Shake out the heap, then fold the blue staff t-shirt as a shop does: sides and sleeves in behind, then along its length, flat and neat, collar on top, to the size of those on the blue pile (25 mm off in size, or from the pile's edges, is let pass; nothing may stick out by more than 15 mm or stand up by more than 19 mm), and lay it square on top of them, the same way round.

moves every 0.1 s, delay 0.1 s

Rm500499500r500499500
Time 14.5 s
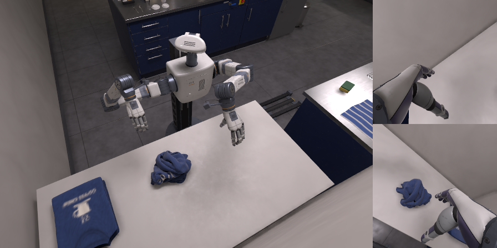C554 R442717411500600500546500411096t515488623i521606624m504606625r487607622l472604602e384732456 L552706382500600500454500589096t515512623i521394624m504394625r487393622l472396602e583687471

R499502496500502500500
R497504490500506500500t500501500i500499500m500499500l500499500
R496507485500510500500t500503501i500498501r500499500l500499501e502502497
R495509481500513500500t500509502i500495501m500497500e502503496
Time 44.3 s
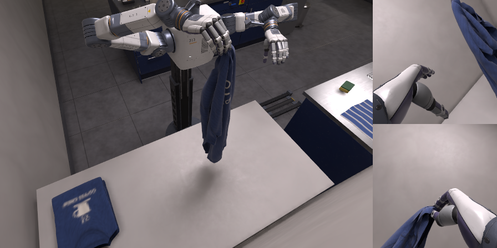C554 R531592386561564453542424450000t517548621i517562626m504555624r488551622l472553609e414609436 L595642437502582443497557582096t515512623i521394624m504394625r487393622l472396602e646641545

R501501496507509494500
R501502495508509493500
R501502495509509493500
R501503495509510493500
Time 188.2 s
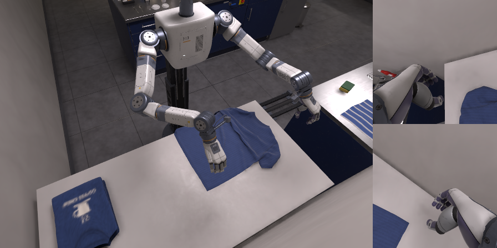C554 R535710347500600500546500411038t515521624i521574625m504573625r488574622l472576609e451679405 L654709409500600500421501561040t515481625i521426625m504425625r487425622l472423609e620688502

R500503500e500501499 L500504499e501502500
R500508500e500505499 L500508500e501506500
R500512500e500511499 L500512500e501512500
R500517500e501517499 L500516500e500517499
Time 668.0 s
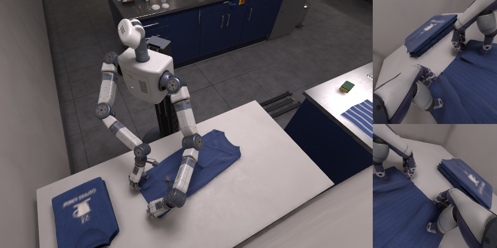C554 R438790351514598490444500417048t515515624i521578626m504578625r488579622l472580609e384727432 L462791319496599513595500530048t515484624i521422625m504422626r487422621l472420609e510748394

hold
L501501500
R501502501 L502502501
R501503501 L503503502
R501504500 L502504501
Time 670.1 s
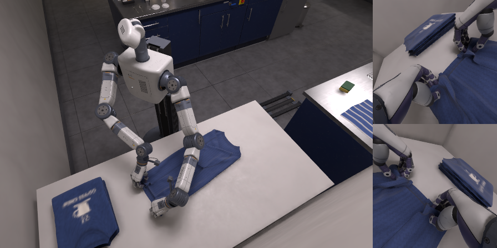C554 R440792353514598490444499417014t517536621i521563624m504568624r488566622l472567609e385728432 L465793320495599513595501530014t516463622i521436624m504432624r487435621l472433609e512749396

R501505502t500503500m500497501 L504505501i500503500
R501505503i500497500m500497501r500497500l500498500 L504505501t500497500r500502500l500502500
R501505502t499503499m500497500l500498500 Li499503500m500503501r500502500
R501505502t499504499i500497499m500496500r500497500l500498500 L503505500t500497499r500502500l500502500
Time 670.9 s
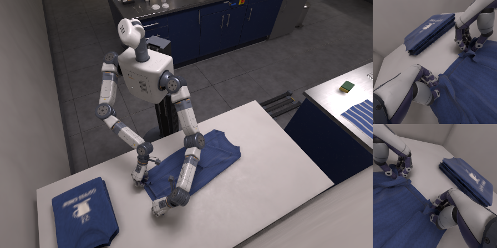C554 R440792354514598490444499417007t516540621i521559624m504564624r488561622l472562609e385728432 L466793321495599513595501530006t517460621i521440624m504437624r487440622l472438609e513749397

R500505501t500504499 Li500503499m500503500r500502500
hold
Lt499495499i500504499
Ri500496499r500499500l500499500
Lm500503500l500501500
Rr500498500 Li500504499r500502500
Rm500497500 Lt500495498m500504500l500501500
Rt500504499 Lt500494498l500501500
Lr500502499
R501505500 L503505500i499504499
R501502501t500505499 L503502500i499505499l500501500
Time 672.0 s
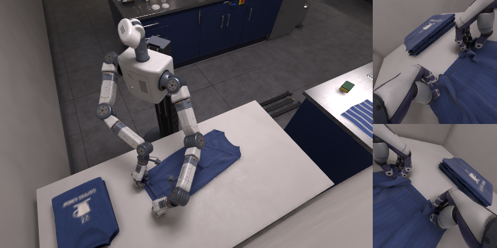C554 R440792354514598490444499417006t517540622i521559624m505562624r488559622l472560609e385728432 L466793321495599513595501530004t517459622i521441624m504439624r487442622l472441609e513749397

R501498501e500505501 L503499500
R502494501l501499500e499506502 L503494500t499493498m500503499r501502500
R502490501t500505498i499495499m500497499r500498499e499505502 L503489501m500503499l500501500
R502486502l500498500e499504502 L503485502i500505498m500503499
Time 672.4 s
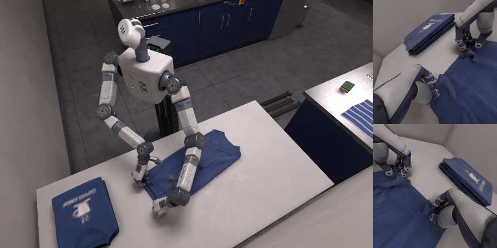C554 R441791354514599491444500417004t517541622i521559624m505561624r488558622l472560609e384730433 L467792321496599513595500530003t517459622i520442625m504441625r487444622l472442609e514749397

R502483502t500506498e499503502 L503483502t500492497i500506498m500503499r500501500
R503482502i500495499m500498500 L503482502r500501500l501501500
R502485501t500506498r500499500 L502484501
R502491501 L501491501
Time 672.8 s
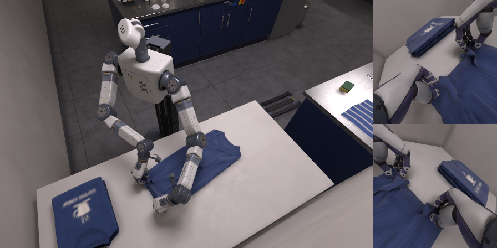C554 R442785355515598490444500417003t517540622i521558624m505560624r488557621l472558609e384730433 L468785322496599513595500530002t517459622i521442625m504442624r488445622l472443609e516748397

Rt500507498i500495499m500498500r500498500l500499500
L500500500
Ri500494498m500497499
Rt500508497r500498500l500499500
Ri499494498m500497499
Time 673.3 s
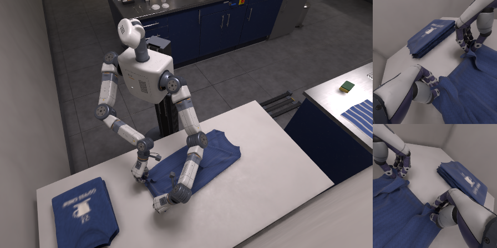C554 R442782355514598490444500417003t517540623i521557625m504559624r488554622l472557609e384729433 L468783322496599514595500530002t517459622i521442625m504442624r488445622l473444609e517747397

Rt500509497
hold
Ri500493498l501499500
R501497501m500497499 L501497501
R502492503 L502491502
R503486505 L504485504
R504482506r500499500 L505482505
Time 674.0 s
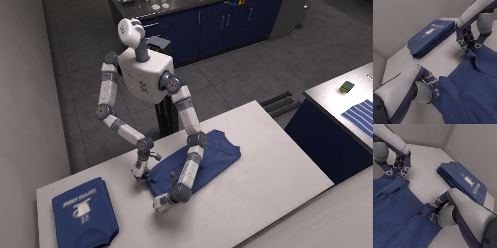C554 R443781356514598490444500417003t517540623i521557625m504558625r488554622l473555609e384729433 L469781323496599514595500530002t517459622i521442625m504442624r488445622l473444609e518747397

R504480506 L506481506
R505480506 L506480505
R505482506 L505482505
R504484506 L505484504
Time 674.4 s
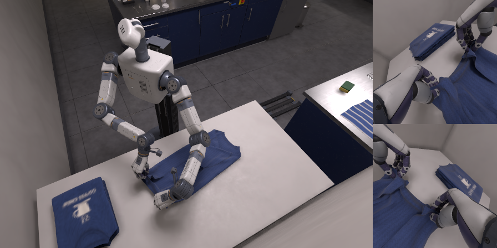C554 R444773358514598490444500417002t517540623i521557625m504558624r488553622l473555609e383727432 L471774325496599513595500530002t517459622i521442625m504442624r488445622l473444609e521745397

R503489504 L503489503
hold
hold
R500500500
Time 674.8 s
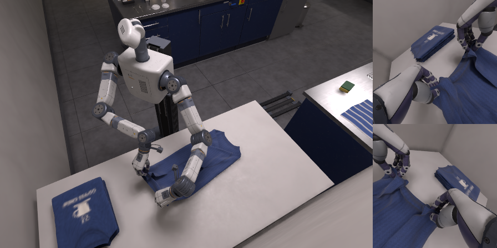C554 R446769360514598490444500417002t517540623i521557625m504558624r488553622l473555609e383725431 L472769326496599513595500530002t517459622i521442625m504442624r488445622l473444609e523744397

hold
hold
R500495503 L500495504
R501489507e496491497 L501489508
R502483511e493485496 L502483511
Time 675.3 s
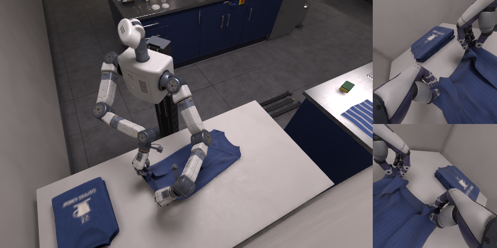C554 R446767361515598490444500417002t517540623i521557625m504558624r488553622l473555609e382725431 L472768327496599513595500530002t517459622i521442625m504442624r488445622l473444609e523744397

R502481513e493481495 L503481512
R502480513e493482496 L502479513
R502480513e495481496 L502480513
R502482512e494480497 L502483512
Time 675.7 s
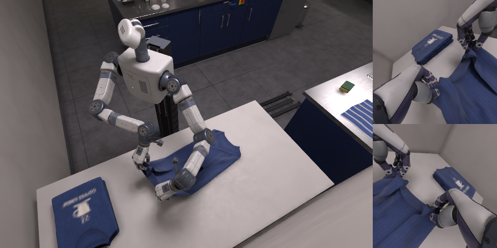C554 R446760366514598490444500417002t517540623i521557625m504558624r488553622l473555609e379718430 L473760332496599513595500530002t517459622i521442625m504442624r488445622l473444609e526743399

R502486510e498484497 L502486510
R501492506 L501491506
hold
hold
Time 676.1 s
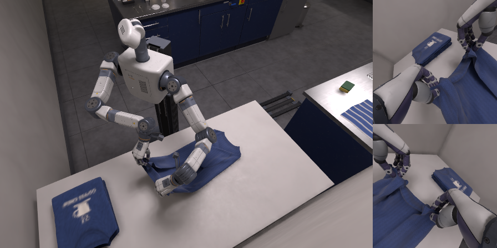C554 R447755369514598490444500417002t517540623i521557625m504558624r488553622l473555609e378712429 L473755335496599513595500530002t517459622i521442625m504442624r488445622l473444609e529742400

hold
hold
B498502500
B490507500
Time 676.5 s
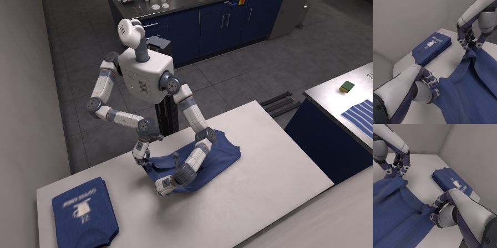C554 R447755369514598490444500417002t517540623i521557625m504558624r488553622l473555609e378712429 L473755335496599514595500530002t517459622i521442625m504442624r488445622l473444609e529742400

B479515500
B468523500
B459529500
B454534500
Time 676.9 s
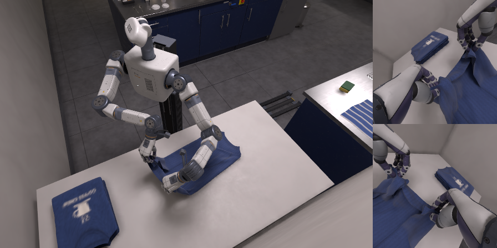C554 R458755375515598491444501417002t517540623i521557625m504558624r488553622l473555609e387712433 L484755341496599514595500530002t517459622i521442625m504442624r488445622l473444609e538742404

B452535500
B453534500
B458531500
B464525500
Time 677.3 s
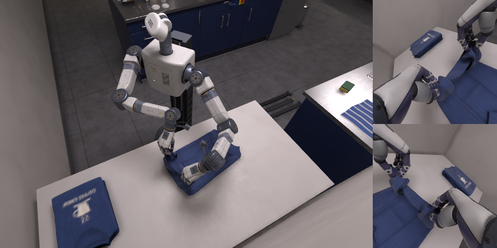C554 R482755387514599490444500417002t517540623i521557625m504558624r488553622l473555609e410712445 L508755352496599513595500530002t517459622i521442625m504442624r488445622l473444609e561742415

R498500499 B473519501
B485512501
hold
hold
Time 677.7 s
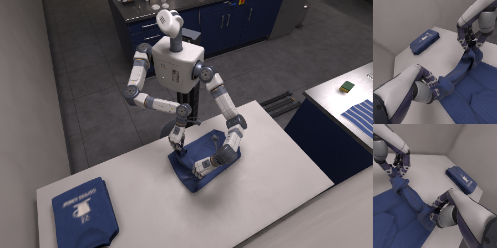C554 R494755392514599490444500417002t517540623i521557625m504558624r488553622l473555609e424712451 L520755358495599513595501530002t517459622i521442625m504442624r488445622l473444609e575742423

hold
hold
hold
hold
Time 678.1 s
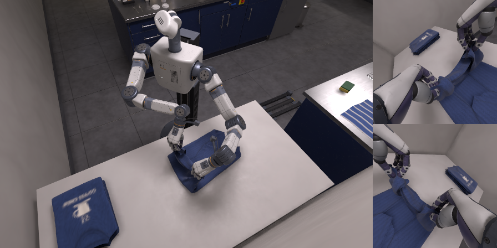C554 R492755392514598490444500417002t517540623i521557625m504558624r488553622l473555609e423712451 L519755358496599513595500530002t517459622i521442625m504442624r488445622l473444609e574742422

hold
hold
hold
hold
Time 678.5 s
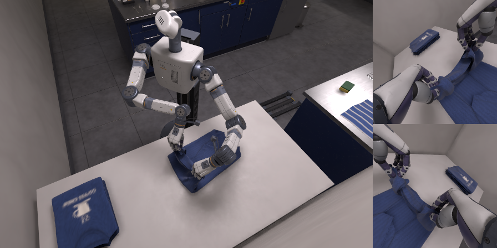C554 R492755392514598490444500417002t517540623i521557625m504558624r488553622l473555609e423712451 L519755358496599514595500530002t517459622i521442625m504442624r488445622l473444609e574742422

hold
R500500503 L500500502
R499500507 L500500505
R498500510 L500500508
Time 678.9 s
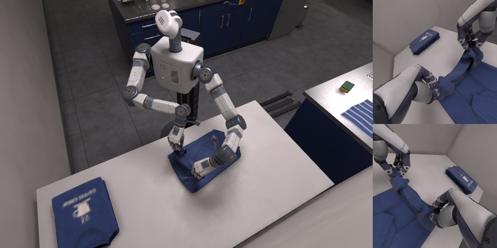C554 R493755393514598490444500417002t517540623i521557625m504558624r488553622l473555609e423712451 L519755358496599513595500530002t517459622i521442625m504442624r488445622l473444609e575742423

R498500512 L500500509
R499500512 L500500509
R499500512 L501500509
R498500511e496497500 L501500508
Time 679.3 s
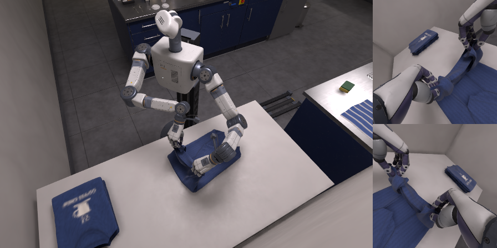C554 R492755397514598490444500417002t517540623i521557625m504558624r488553622l473555609e421713452 L519755362496599513595500530002t517459622i521442625m504442624r488445622l473444609e577743425

R499500509e495494500 L500500507
R499500505e496495500
R500500502e498497500
hold
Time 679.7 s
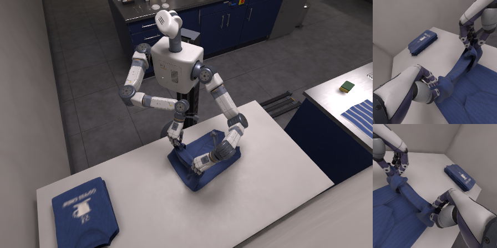C554 R491755400514598490444500417002t517540623i521557625m504558624r488553622l473555609e419712452 L519755364496599513595500530002t517459622i521442625m504442624r488445622l473444609e578744426

hold
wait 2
B498501500
B490507500
L501499501 B479515499
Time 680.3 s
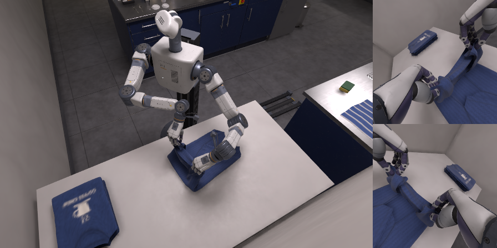C554 R491755400514598490444500417002t517540623i521557625m504558624r488553622l473555609e419712452 L519755364496599514595500530002t517459622i521442625m504442624r488445622l473444609e578744426

B467524499
B459530499
B454533499
B455532498
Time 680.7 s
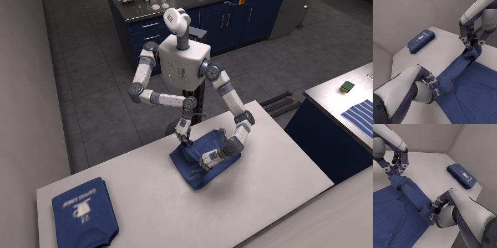C554 R505755407515598491444500417002t517540623i521557625m504558624r488553622l473555609e433712459 L533755371496599514595500530002t517459622i521442625m504442624r488445622l473444609e592744433

B460528498
B468523499
B480515499
hold
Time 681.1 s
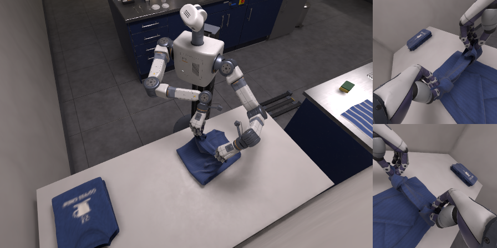C554 R525755418514599490444500417002t517540623i521557625m504558624r488553622l473555609e453712469 L552755381496599513596500529002t517459622i521442625m504442624r488445622l473444609e611744443

hold
hold
hold
hold
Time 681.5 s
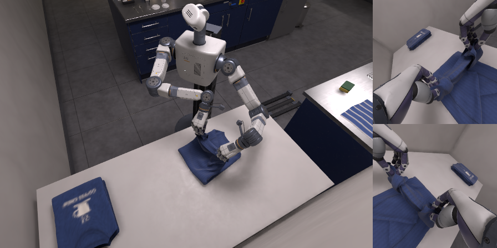C554 R526755418514598490443500418002t517540623i521557625m504558624r488553622l473555609e455712470 L553755382496599514596500529002t517459622i521442625m504442624r488445622l473444609e613744444

hold
hold
hold
hold
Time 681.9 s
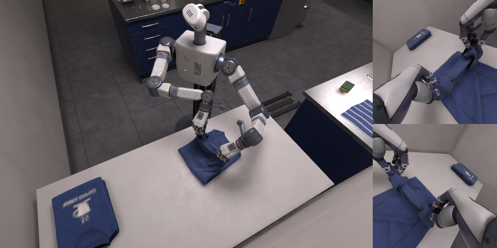C554 R527755418514599490443500418002t517540623i521557625m504558624r488553622l473555609e455712470 L554755382496599514596500529002t517459622i521442625m504442624r488445622l473444609e613744444

R500500500
hold
hold
R499500499 L499500499
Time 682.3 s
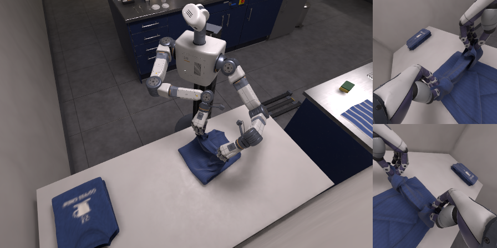C554 R526755418514598490443500418002t517540623i521557625m504558624r488553622l473555609e455712470 L554755382496599514596500529002t517459622i521442625m504442624r488445622l473444609e613744444

R497500499 L497500499 B498501500
R496500498 L495500498 B496503500
R495499498 L494500498 B495504500
R494500497 L494500496 B494504500
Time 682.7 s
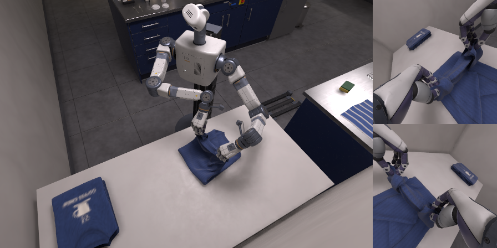C554 R526755418514598490443500418002t517540623i521557625m504558624r488553622l473555609e455712471 L553755382496599514596500529002t517459622i521442625m504442624r488445622l473444609e613744443

R491500496 L491500496 B493505500
R488500495 L489499495 B491506500
R488500494 L488500495 B490507500
R488499495 L488500495 B490508500
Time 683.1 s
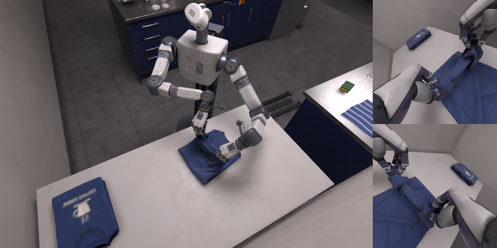C554 R526755418514598490443500418002t517540623i521557625m504558624r488553622l473555609e455712473 L553755382496599514596500529002t517459622i521442625m504442624r488445622l473444609e614744443

R487500493 L487500493 B489508500
R485500492 L485500492 B488508500
R484500493 L484499493 B487509500
R484500493 L484499493 B487509501
